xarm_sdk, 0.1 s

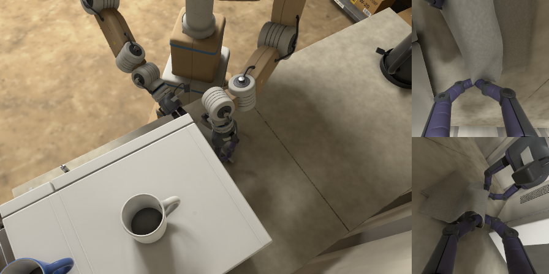R 447 103 925, 45 80 -41, 72 -5 69, 0, tips 0 -6 147, 0 10 148. L 487 222 919, 12 27 -96, -86 50 3, 0, tips 0 -3 143, 0 -18 145. Camera 892 197 1837, -43 -6 -90, -24 97 5
right.set_servo_cartesian([447.0, 103.2, 925.0, 120.3, -36.6, 131.2])
right.set_gripper_position(0)
right.move_thumb(0.0, -6.0, 147.2)
right.move_index(0.0, 9.9, 148.2)
left.set_servo_cartesian([486.9, 222.5, 918.6, 178.2, 16.9, -120.6])
left.set_gripper_position(0)
left.move_thumb(0.0, -2.8, 142.9)
left.move_index(0.0, -17.7, 144.6)

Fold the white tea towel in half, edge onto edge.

right.set_servo_cartesian([424.9, 112.9, 959.0, 118.4, -32.7, 135.0])
right.move_thumb(0.0, 21.3, 130.4)
right.move_index(0.0, -29.8, 122.3)
left.set_servo_cartesian([470.3, 230.6, 950.8, 181.5, 16.9, -119.7])
left.move_thumb(0.0, -20.4, 131.5)
left.move_index(0.0, 12.1, 130.3)
